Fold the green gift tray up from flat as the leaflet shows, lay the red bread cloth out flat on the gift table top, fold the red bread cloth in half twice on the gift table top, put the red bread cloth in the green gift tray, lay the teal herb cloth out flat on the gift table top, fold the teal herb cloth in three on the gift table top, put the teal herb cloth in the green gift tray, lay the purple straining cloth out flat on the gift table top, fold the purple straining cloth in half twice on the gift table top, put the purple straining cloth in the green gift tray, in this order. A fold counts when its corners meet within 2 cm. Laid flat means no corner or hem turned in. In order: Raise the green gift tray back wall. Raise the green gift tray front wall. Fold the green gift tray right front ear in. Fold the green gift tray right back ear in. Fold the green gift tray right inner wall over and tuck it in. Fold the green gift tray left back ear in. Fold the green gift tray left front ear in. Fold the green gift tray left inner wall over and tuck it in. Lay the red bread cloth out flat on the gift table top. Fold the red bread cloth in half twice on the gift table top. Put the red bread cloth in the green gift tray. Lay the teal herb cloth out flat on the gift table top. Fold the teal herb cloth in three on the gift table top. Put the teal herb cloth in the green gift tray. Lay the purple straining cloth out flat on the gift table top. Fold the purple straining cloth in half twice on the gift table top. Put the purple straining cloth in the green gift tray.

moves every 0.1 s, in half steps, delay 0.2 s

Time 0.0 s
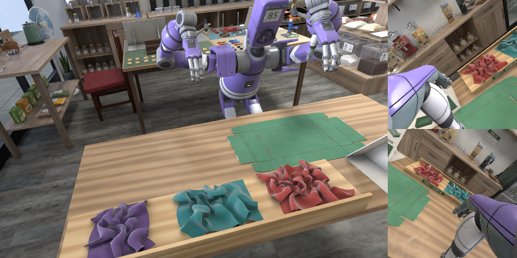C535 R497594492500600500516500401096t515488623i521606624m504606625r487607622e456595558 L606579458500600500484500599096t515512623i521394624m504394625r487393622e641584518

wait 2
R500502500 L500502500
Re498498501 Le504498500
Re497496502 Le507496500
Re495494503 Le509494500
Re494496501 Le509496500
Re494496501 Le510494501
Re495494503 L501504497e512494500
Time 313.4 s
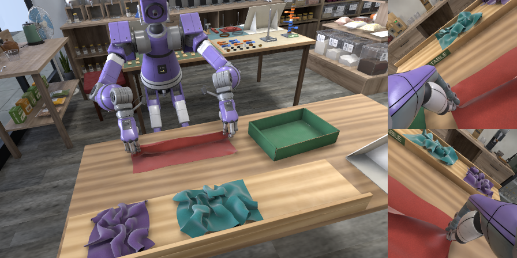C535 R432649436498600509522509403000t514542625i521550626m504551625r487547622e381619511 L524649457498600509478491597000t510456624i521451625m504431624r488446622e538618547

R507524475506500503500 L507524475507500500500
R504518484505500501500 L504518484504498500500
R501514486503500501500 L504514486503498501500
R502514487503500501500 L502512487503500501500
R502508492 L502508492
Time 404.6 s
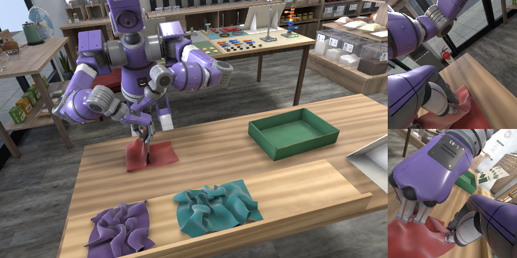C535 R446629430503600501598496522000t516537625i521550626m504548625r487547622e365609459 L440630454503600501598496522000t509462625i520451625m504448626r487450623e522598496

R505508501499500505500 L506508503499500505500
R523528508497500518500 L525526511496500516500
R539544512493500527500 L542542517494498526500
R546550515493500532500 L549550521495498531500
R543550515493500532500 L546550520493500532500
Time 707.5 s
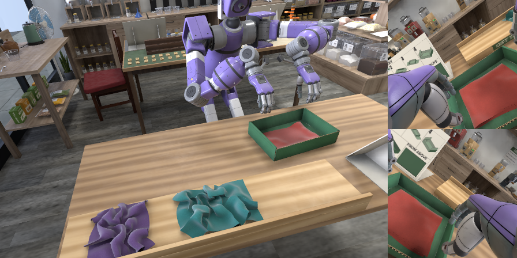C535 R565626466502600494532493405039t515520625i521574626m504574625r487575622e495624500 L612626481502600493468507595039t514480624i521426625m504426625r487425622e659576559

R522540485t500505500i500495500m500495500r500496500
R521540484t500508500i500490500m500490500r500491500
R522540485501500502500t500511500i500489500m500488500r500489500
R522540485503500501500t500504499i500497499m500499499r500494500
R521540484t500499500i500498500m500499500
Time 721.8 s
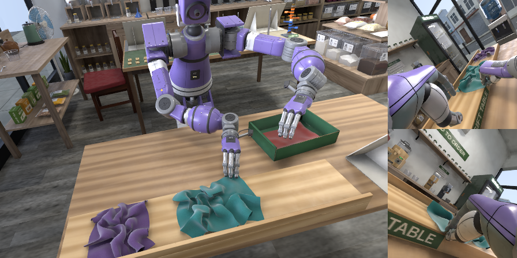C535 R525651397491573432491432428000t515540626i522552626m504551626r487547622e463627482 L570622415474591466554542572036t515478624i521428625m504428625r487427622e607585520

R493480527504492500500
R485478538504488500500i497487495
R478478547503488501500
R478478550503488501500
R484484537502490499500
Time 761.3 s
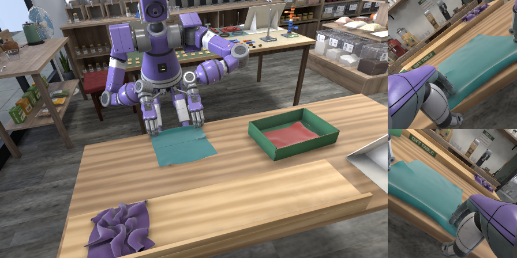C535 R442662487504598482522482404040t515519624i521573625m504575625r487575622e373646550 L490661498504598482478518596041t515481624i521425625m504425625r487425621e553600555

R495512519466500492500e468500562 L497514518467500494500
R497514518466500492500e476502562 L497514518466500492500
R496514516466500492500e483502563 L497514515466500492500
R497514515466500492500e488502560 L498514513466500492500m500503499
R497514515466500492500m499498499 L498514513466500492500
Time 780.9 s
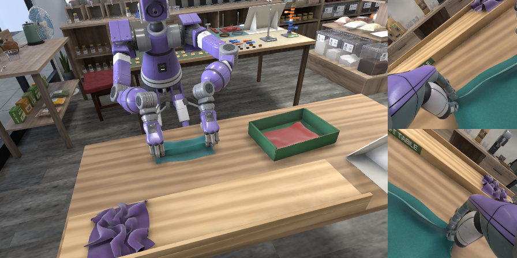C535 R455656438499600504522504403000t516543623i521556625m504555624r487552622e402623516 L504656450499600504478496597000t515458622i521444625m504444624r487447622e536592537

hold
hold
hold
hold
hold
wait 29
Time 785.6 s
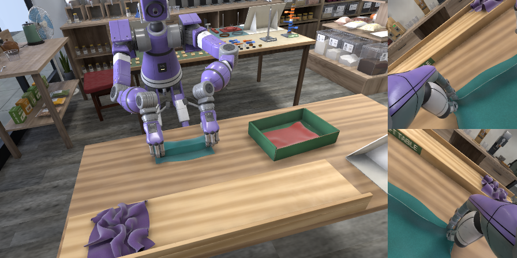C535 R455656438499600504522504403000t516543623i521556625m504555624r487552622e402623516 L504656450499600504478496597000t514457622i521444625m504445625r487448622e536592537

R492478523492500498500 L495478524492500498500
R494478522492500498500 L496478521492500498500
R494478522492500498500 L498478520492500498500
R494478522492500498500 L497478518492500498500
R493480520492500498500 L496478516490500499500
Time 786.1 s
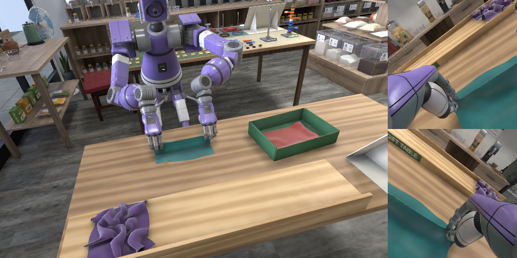C535 R453650443501600495522495403000t516543623i521556625m504555624r487552622e396627518 L503650455501600495478505597000t514457622i521444625m504445624r487449622e542591541

R494480517492500498500 L498480513492500498500
R496480516492500498500 L498482513492500498500e512488509
R494480517490500499500 L498480513492500498500
R494480517492500498500 L496480514492500498500
R497490506497500499500 L499488503
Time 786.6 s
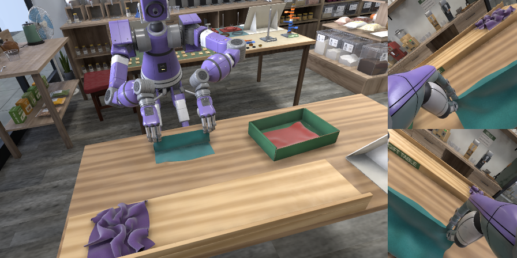C535 R452644448503599487522486403000t516543623i521556625m504555624r487552622e392630521 L502644459503599486478514597000t514457622i521444625m504445624r487449622e546589545

R499502494503500501500 L504500491503500501500
R501508486505500501500 L504508484505500501500
R502508483506500503500 L505508481505500501500
R501506486506500503500 L506508483505500501500
R501506486505500501500 L504506484505500501500
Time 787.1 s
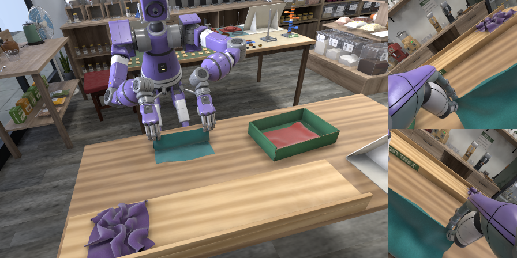C535 R451643448503599486522485404000t516543623i521556625m504555624r487552622e391630522 L502642458503599486478515596000t515457622i521444625m504445624r487449622e546588545

R499504489504500500500 L503504489505500501500
hold
hold
L503500501
hold
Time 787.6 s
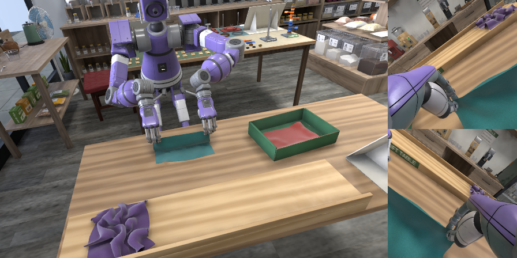C535 R452644446502599490522490403000t516543623i521556625m504555624r487552622e393628520 L503644455502599490478510597000t515457622i521444625m504445624r487449622e544588543

R499498498 L503498498
R501496497 L503496494
R501494495501500502500 L502494492502500499500
R501492495 L502494492
R502492496503500501500 L502492492
R501492497 L503494494503500501500
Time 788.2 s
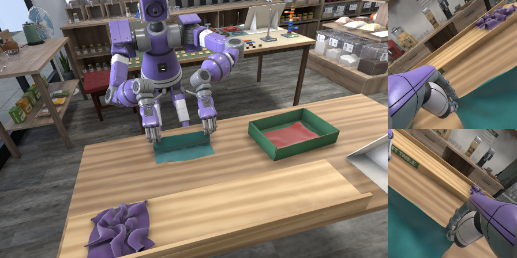C535 R452643445502600491522490403000t516543623i521556625m504555624r487552622e393628519 L503643454502600491478510597000t515457622i521444625m504445624r487449622e543588542

R501494497 L502496496
L501498497500500500500
hold
hold
hold
hold
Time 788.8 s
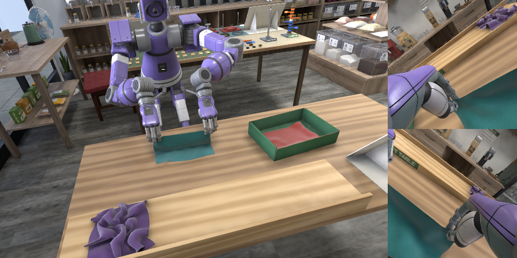C535 R453642445502600492522491403000t516543623i521556625m504555624r487552622e395626518 L504642452502600492478509597000t515457622i521444625m504445624r487449622e543587541

R500506496504500500500 L501506495503500501500
R500512493508500502500 L503510489508500502500
R501514490508500502500 L504514484510500501500
R502512487508500502500 L504512484508500502500
R502512487508500502500 L504514486508500502500
R501512490508500502500 L505514485508500502500
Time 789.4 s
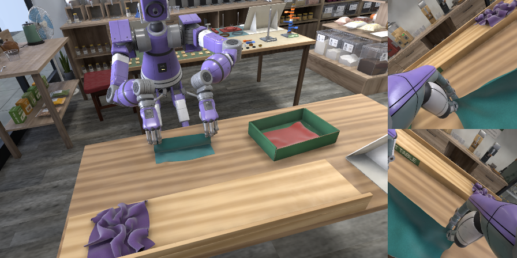C535 R453644443501600497522497403000t516543623i521556625m504555624r487552622e396625517 L504644450501600497478503597000t515457622i521444625m504445624r487449622e540587539

R501514490510500501500 L504514486508500502500
R502514487510500501500 L504514486508500502500
R501516486508500502500 L505516488510500501500
R503516485508500502500 L505516488510500501500
R501516486508500502500 L505514488508500502500
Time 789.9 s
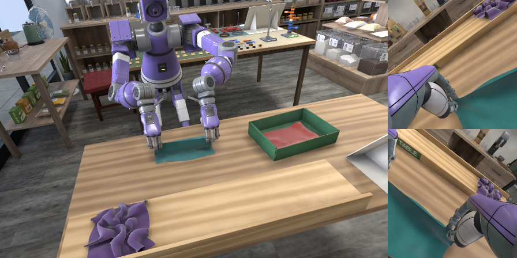C535 R453647441499600505522505403000t516543623i521556625m504555624r487552622e400622514 L505647447499600504478495597000t515457622i521444625m504445624r487449622e535589536

R502516487508500502500 L503514489508500502500
R502516487508500502500 L504516491508498502500
R502516487508500502500 L505516493507500500500
R502514487508500502500 L503516494507500500500
R501516490508500502500 L502514492507500500500
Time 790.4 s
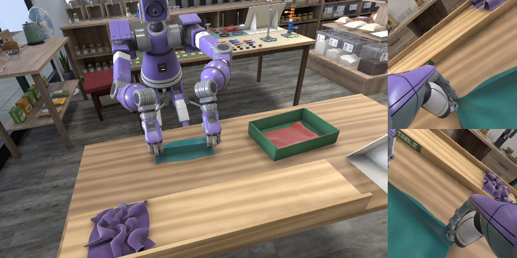C535 R454652437497599513522514403000t516543623i521556625m504555624r487552622e405618512 L505652444496599513478486597000t515457622i521444625m504445624r487449622e528590532

R500516488505500501500 L502514492507500500500
R500516488505500501500 L503514494507500500500
R500510493 L502510496
hold
hold
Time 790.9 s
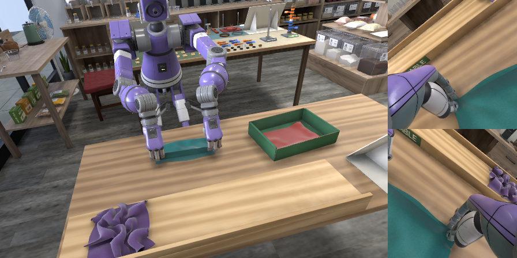C535 R455656434496598521522521405000t516543623i521556625m504555624r487552622e410613510 L506656443496598521478479595000t515457622i521444625m504445624r487449622e521592529

hold
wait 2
R499504498503500501500 L502502499501500502500
R500506496 L503506498503500501500
R499508494503500501500 L502510496503500501500
R499508494503500501500 L502510496503500501500
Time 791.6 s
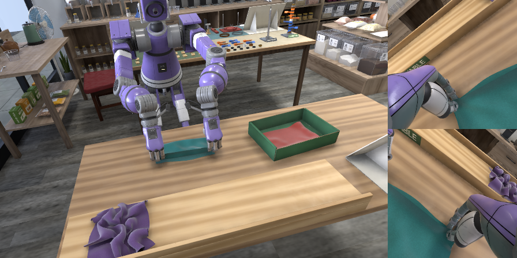C535 R455656434495598521522521405000t516543623i521556625m504555624r487552622e411612510 L506656443496598520478479595000t515457622i521444625m504445624r487449622e520592529

R499508494503500501500 L502508496503500501500
R499508494503500501500 L502508499503500501500
L502506499
hold
hold
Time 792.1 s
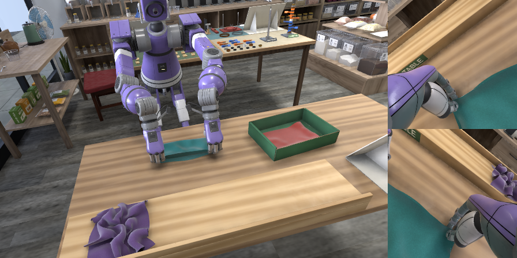C535 R455658433495597524521524405000t516543622i521556625m504555624r487552622e414609509 L506658442494597523479476595000t515457623i521444625m504445624r487449622e515593527

hold
R500500496496500500500 L502498496496500498500
R500498493490500499500t500505498i499495498m501500500r500501500 L503496494492500498500t501495499i500505499m500501500r500499500
R500496493489500497500t499497501i499500500m500503501r500506500 L502496492489500497500t500503500i500500499m500497500r500494500
R500496493489500497500t499492501i500502500m500505501r500508500 L502496492489500497500t500508502i500497501m500496501r500492500
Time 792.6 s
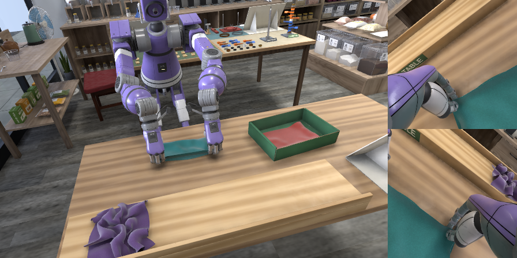C535 R455658432495597523521523405000t516543622i521557625m504555624r487552622e414609509 L506658441495597522479477595000t515457623i521444625m504445624r487449622e515593527

R500496491489500497500t499485502i500509500m500510501r501508499 L500496493489500497500t500514502i500491501m500490501r501492499e522494506
R502496492489500497500t499492502i500504501m500503501r500504500 L500496491487500498500t500508502i500495501m500496501r500495500e522494506
R503496494487500498500t500492501i500507501m500506501r500507500 L500496491487500498500t500509500i500493500m500493500r500492500e517496506
R503494494487500498500t500498500i500502500m500502500r500505500 L500492493487500498500t500501500i500500499m500499500r500497501
R501486495489500497500t500493500i500507500m500508500r500509500 L500484496490500499500t500506500i500495500m500494500r500493500
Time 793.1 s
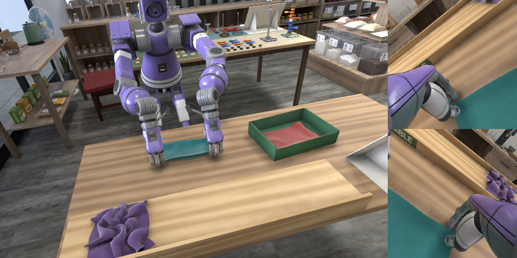C535 R455657430497599513522513403016t515531624i521563625m504563625r488560621e410613510 L507657439498599512478488597016t515468625i521437626m504437625r488440621e520593529

R501474497491500496500t500499500i500500499m500501500r500501500 L499476498492500498500t500501500i500499500m500499500r500498500
R500470500492500498500t500495500i500505500m500505500r500505500 L499470498492500498500t500507500i500493500m500494500r500493500
R500470504492500498500t500499500i500501500m500501500r500501500 L498470504492500498500t500501500i500498500m500499500r500499500
R495470524497500499500t500494500i500506501m500506500r500506500 L493468525t500506500i500494500m500494500r500494500
R492470546t500498500i500501500m500501500r500501500e467518507 L487468549501500502500t500501500i500499500m500499500r500499500
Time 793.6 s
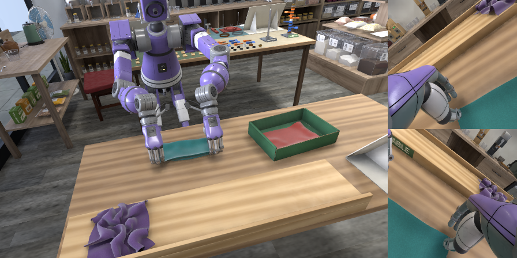C535 R456653428499600503522503402025t515527625i521567625m504567626r488568621e407616511 L507653437500600503478497597025t515473625i521433625m504433625r488432622e525590531

R493470560505500501500t500495500i500504500m500504500r500504500 L482470561505500501500t500505500i500496500m500496500r500495500
R493472560t500499500i500501500m500501500r500501500 L480472562505500501500t500502500i500499500m500499500r500499500
R492474558505500501500t500497500i500503500m500503500r500503500 L480472562505500501500t500503500i500497500m500497500r500497500
R492474555505498501500i500502500 L483474558505500501500t500502500
R495482535505500501500 L489484536505500501500e516484512
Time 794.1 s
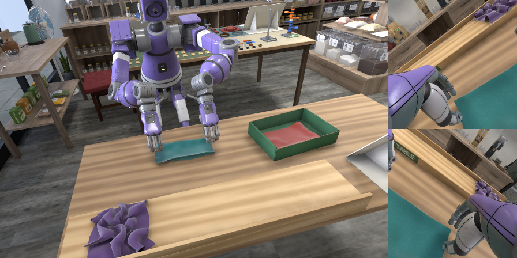C535 R454644440499600502522502402036t515521625i521572626m504573626r488573622e400621514 L503644449500600502478498597036t515479625i521428625m504428625r488427622e537586537

R498494513 L495496512
hold
hold
R504508484t500502500i500499500m500499500r500498500 L507510484t500498500r500502500
R507518468503498501500t500504500i500496500m500497500r500497500 L513518467t500497500i500503500m500503500r500503500
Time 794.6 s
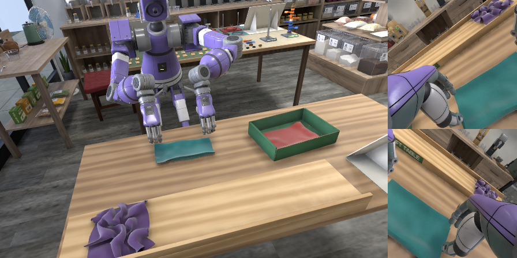C535 R453641447499600505522505403040t515520625i521574626m504574626r487575622e398622515 L501641457499600505477495597039t515480625i521426625m504426625r488425622e541583539

R508526461t501505499i500497499m500498499r500497500 L514524460500502500500t500495500i500502500m500501500r500503500
R508524461502500499500t501509498i500495499m500497499r500496500 L514524460t501491498i500505499m500503499r500503500
R509522463502500499500t501500500i500499500m500499500 L515524462500500500500t500498500i500503500m500503500
R508522461t500502500i500498500m500499500r500496500 L515522462t500497499m500502500r500503500
R506524462501500502500t499498501i500500501r500498500 L515524462t500501501
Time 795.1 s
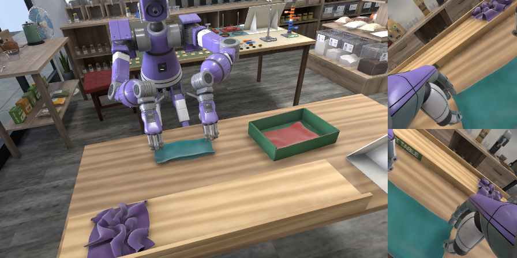C535 R455646440498600507523508403031t515525624i521570625m504572625r488571622e402619513 L504646449499600506478494597032t515475624i521429625m504428625r488429622e536586536

R505524465501500502500t500499500r500498500 L514524464r500502500
R506524478t500504500i500498500m500498500 L509524479t500495499i500503499m500502499
R502526492t500501500 L503526494t500499500i500501500m500501500
R500526500m500501500 L500526500t500495499i500503500m500502500
R498526501t500504499i500495499m500499500 L500526500t500503501i500500501
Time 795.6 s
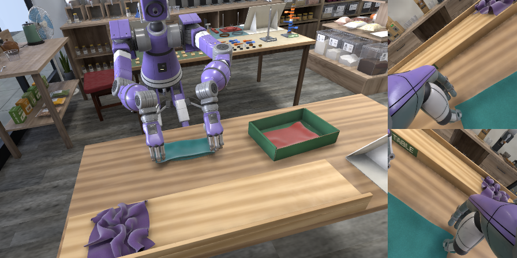C535 R456652431498600509523510403029t515526624i521569626m504570625r488567622e408614510 L507652440499600506478494597027t515473624i521431625m504430625r488432622e528590532

R500526500t499500500i500499500m500498500 L500526500
R500526500t500501500m500499500r500497500 L500526500t500500501i500502500m500502500r500503500
R499516503t500504499i500498500m500499500r500496500 L498514501t500497499m500501500
Rt500503500i500496500m500496500r500496500 Lt500492498i500505499m500502500r500506500e502496499
R499500503r500497500 L499500503t500496500i500504500m500504500r500504500
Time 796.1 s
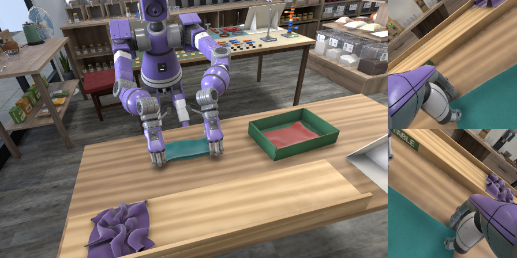C535 R456659431498600509523509403024t515528624i521566625m504568625r488566622e409616512 L507659440499600506478494597025t515473625i521433626m504432625r488433622e526594532

R499500503t500501501i500497500m500496500 Lm500504500
Rm500496500 Lt500503501i500499500m499500500
Rt500502500m500499500r500496500 Lt500496499i500503499m500501500
Rt501507498i500495499m500498500r500495500 Lt500498500i500503500m500502500r500502500
Rt501512496i500492498m500497499 Lm500505500
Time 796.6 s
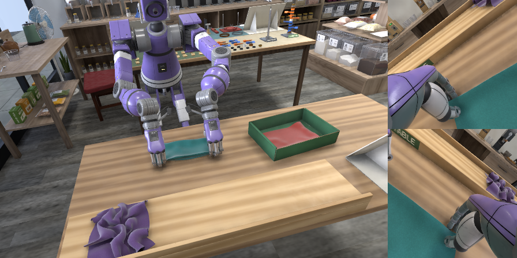C535 R456660431498600509523509403016t515532624i521561625m504564625r488562622e408617512 L507659441499600505478494597016t515468625i521438625m504436625r488438622e526594532

Lt500501500i500499500m500501500r500502500
Rr500499500 Lt500495498i500502499m500501499
R498500501m500499500r500499500 Lt500499500i500501500m500502500
Rt499491503i500505502m500501501r500502500 Lt500497500i500502500m500501500r500504500
Rt499495502i500502501r500499500 L498500501t500494499i499503499m500502500
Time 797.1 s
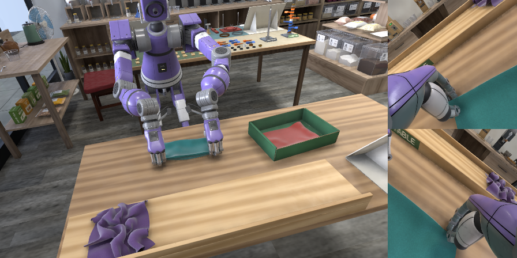C535 R456660431498600509523509403000t516542621i521554624m504560624r488557622e408617512 L507660441499600505478494597011t515466624i521440625m504439625r488440622e526594532

Rt499493503i500504501m500500501r500502500 Lt501489496i499506498m500503499r500504500
Rt500500501i500499500r500497500 Lt500503501i500499501m500501501r500497500
Rt501505499i500497499m500498499 Lt499507502m500500501
Rt500501501i500499501m500496500r500499500 Lt499505502r499500500
R501500502t500502500i499500500m500499500r500498500 Lt500496499i500502499m500502499r500505500
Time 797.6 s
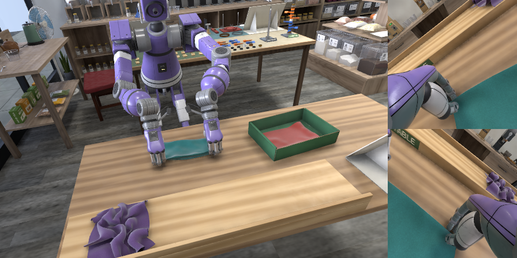C535 R456660432498600509523509403008t515536624i521558625m504560625r488557622e408617512 L507660441499600505478494597001t516458622i520444624m504442625r488444622e526594532

Rt499498501i500501501m500499501r500502500 Lt501489497i500506498m500504499r500506500
Rt500499500m500499500 Lt500499500i500501500m500502500r501500500
Rt500501500i500498500m500497500r500497500 Lt500501501i500500501m500502500r500503500
Rt500504500i500494500m500495500r500495500 Lt500504501i500503501m500505500r500505500
Rm500495500r500495500 L501502502i500505500m500505500
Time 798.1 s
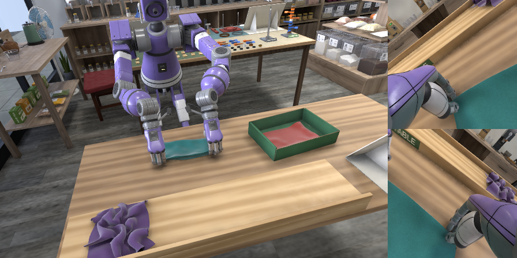C535 R456660432498600509523509403005t515538624i521557626m504558626r488556622e408617512 L507660441499600505478494597001t515460623i521444625m504443625r488446622e526594532

Rt500504501i500494500m500495500r500495500 Li500506499m500505500r500506500
Rt500504500i500494498m500494499r500495500 Li500506499m500505500
Rt500506500m500495500 Li500505499m500506500
Ri500497499m500499500 Li500505499
Rt501510497i499495498m500499499 Lt500492498i499503499m501502498
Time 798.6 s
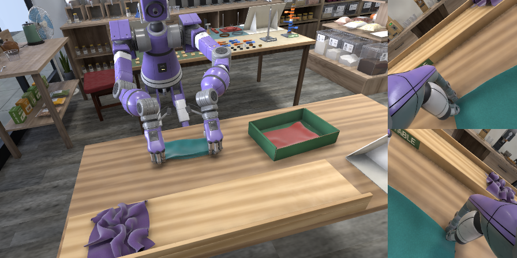C535 R456660432498600509523509403000t515541625i521552626m504551626r487550622e408617512 L507660441499600505478494597001t515464625i521448625m504448626r487452622e527594532

Rt502517495i499492497m500495498 L500500500t501486496i499505498m501503497
Rt502519493i499490496 Lt501482495i499507497m501504497
Rm501494498
Rt503518494
R499498503 L500498500t501482494i499507497
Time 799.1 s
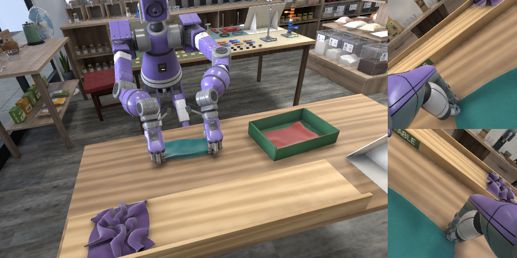C535 R456660432498600509523509403000t514541626i521548625m504548626r488547622e408617512 L507660441499600505478494597000t515465625i521452625m504450626r487454622e527594532

R499492505499500498500 L500492504m500507497
R498486508496500498500 L500484507
R499484510495500499500 L500482507
R499484510496500500500 L498484508497502499500
R499484510496500500500 L500484507
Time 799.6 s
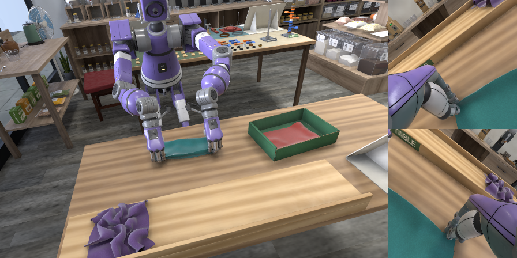C535 R456658433499600507523507403000t514543625i523549625m505548626r488547622e406619513 L507658442499600505478495597000t515465625i520452625m504450627r487454622e528593533

R500486507 L501486506
L501490502
hold
R500500500t501500499i498501500m499502499r500504500 L500500500
hold
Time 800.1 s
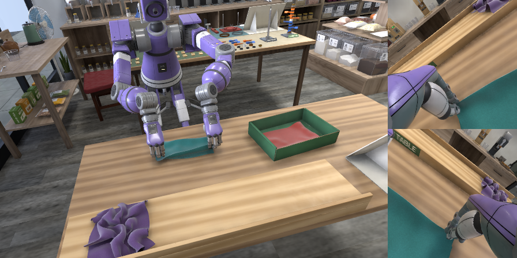C535 R456655435499600504523504403000t514543625i523549625m505548626r488547622e404621514 L507654443499600504479496598000t515465625i520452625m504450627r487454622e531591534

hold
Rt501507497i499496498m500499499
Rt502511497i500493498m500498499
Rt502512496i500493497m501497499
hold
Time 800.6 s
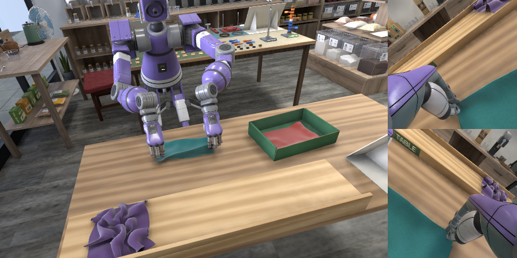C535 R456655435499600504523504403000t514542624i521551626m504550625r488551622e404621514 L507654443499600504479496598000t515465625i520452625m504450627r487454622e531591534

Rt501507498i499495498m500499499
Rt501509497i499494498m500498499
hold
Rt502508497
Rt502507497i499494498
hold
Rt501508497
Rt502509497
hold
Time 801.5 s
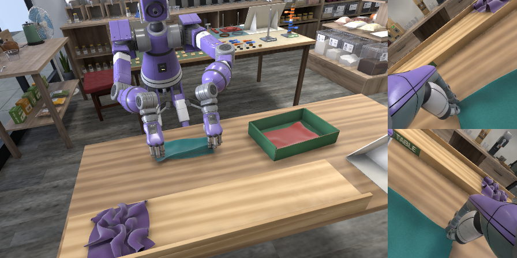C535 R456655435499600504523504403000t514543624i522551626m504550625r487551622e404621514 L507654443499600504479496598000t515465625i520452625m504450627r487454622e531591534

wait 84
R501502497497500499500t501508498
R500504496t501504498i499497498m500500499r500501500
R501506495497500499500t501495500i500505499m500507500r500507500
R501504495497500499500t501497500i500502499m500503500r500503500
R501504495497500499500t501492501i500506500m500507501r500507500
R501506495497500499500t500489500i500510500m500510500r500510500
R501512497497500499500t500486500i500513500m500513500r500512500
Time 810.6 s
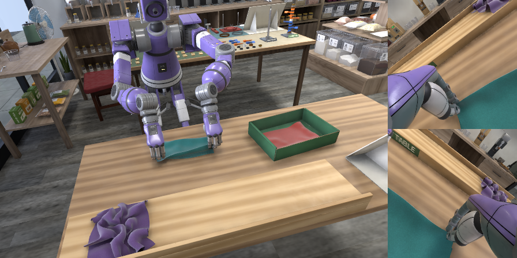C535 R456655434499600502523502403000t515541624i521554625m504554625r487555622e404621514 L507654443499600504479496598000t515465625i520452625m504450627r487454622e531591534

R500520500r500509500
R500524500
R500522500t500498500r500502500
R500512500
hold
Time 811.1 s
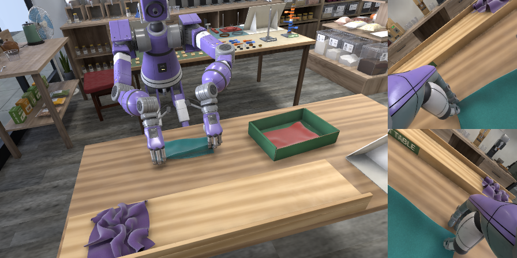C535 R456659433500600500523500403025t515527624i521567625m504567625r487567622e404622515 L507654443499600504479496598000t515465625i520452625m504450627r487454622e531591534

R500506500
hold
Rt500503500i500499500m500497500r500497500
R499506503i499500500m500499500r500495500
R499506505497500499500t501507499i499498500m500498500r500495500
R498506508t500504500i500497500m500496500
R498504508497500499500t500504500i500496500m500495500r500495500
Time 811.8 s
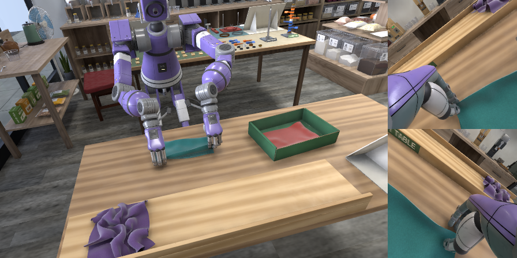C535 R456660433500600501523501403025t515526624i521567625m504566625r487567622e404623515 L507654443499600504479496598000t515465625i520452625m504450627r487454622e531591534

R498504508i500496500m500495500r500496500
Rt501503500i500496500m500495500r500495500
R499504505i500496500m500495500
R499504505t501502501i500496500m500495500r500495500
R499504505t500502501i500496500m500495500r500495500
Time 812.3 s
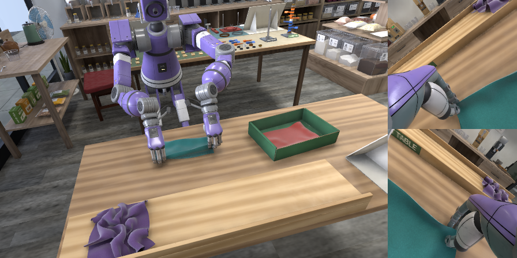C535 R456660435501600498523498403013t514533624i521562625m504560625r487559622e403625517 L507654443499600504479496598000t515465625i520452625m504450627r487454622e531591534

R499504505t500502501i500496500m500495500r500495500
R499504505t500504500i500496500m500495500r500494500
Rt501504500i500496500m500495500r500494500
Rt501504500i500495500m500494499r500495500
Rt501505500i500495500m500494499
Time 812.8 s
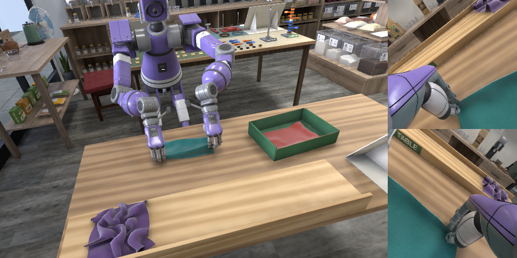C535 R455660436501600498523498403001t514538624i521556625m504553626r487552622e402626517 L507654443499600504479496598000t515465625i520452625m504450627r487454622e531591534

Ri500494500
Rt500502499i500493498m500497498
Rt501507498i500495498m501496498
R499502503t501513496i499494497m501494497 L500500500
R499490505t502518494i499493497m501493497e491496496 L499496503497500499500
